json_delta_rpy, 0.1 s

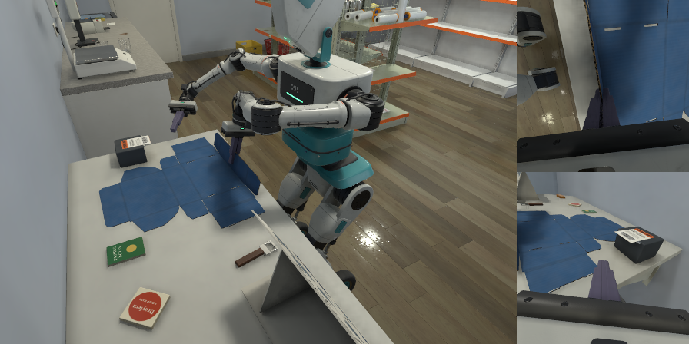R 489 -475 842, 60 72 -35, 77 -64 0, 0. L 345 -130 817, 25 0 -97, 97 0 25, 3. Base. Camera 748 871 1522, -38 -72 -58, -88 47 -1

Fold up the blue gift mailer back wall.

{"left": {"position": {"x": -1.8, "y": 1.0, "z": 4.0}, "rotation": {"roll": 0.0, "pitch": 0.8, "yaw": 0.1}, "grip": 0.00}}
